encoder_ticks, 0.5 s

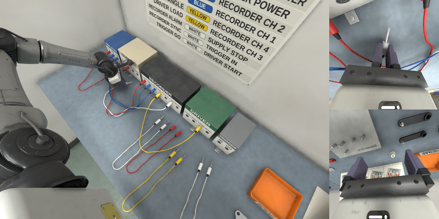R joints 8 84 -23 122 77 -81 35, 356 -446 957, 0 0 -100, 0 100 0, 94. L joints 33 93 -71 100 -89 37 -18, 350 588 864, 24 -9 -97, -38 -93 -1, 12. Torso joints 378. Base. Head 50 62. Camera 201 49 1509, 30 36 -88, 77 -64 0
2142,3000,1786,3441,2921,1125,2447,94,2421,3109,1237,3181,1038,2469,1845,12,378,0,0,2048,2616,2752

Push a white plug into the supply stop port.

2142,3001,1786,3441,2921,1125,2447,94,2418,3127,1243,3218,979,2469,2006,0,378,0,0,2048,2616,2752
